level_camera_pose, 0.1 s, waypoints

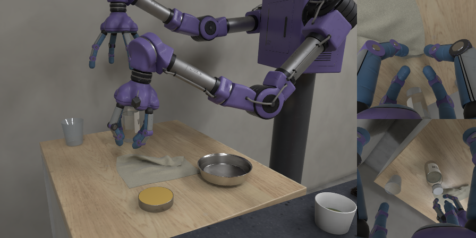R -219 126 1156, 0 100 0, 51 0 -86, 195, tips 0 -110 179, 109 0 179, 0 109 179, -109 0 179. L -150 322 851, -23 97 -2, -63 -16 -76, 45, tips 0 32 179, 33 -1 178, 0 -32 179, -32 0 179. Camera 401, 0 29 96, 100 0 0
R445532539500600500551500414195t500500500i500500500m500500500r500500500 L463581463477597498437484424045t500500500i500500500m500500500r500500500

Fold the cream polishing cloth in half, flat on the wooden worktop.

L456581464475597501428482432045r499500500
